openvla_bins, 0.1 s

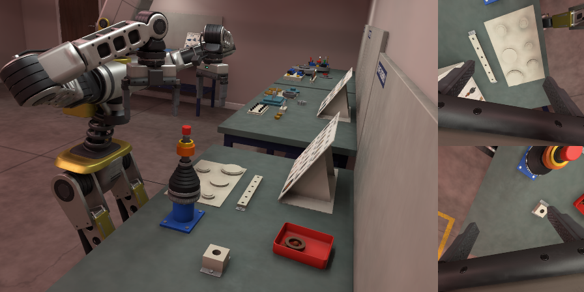R -169 -84 897, -6 93 36, 90 -10 42, 110. L -29 -161 1211, -7 93 35, -64 -31 70, 110. Base. Camera 632, 7 -93 -35

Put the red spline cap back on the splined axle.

126 129 125 128 128 128 255 128 128 128 128 128 128 255 128 128 128
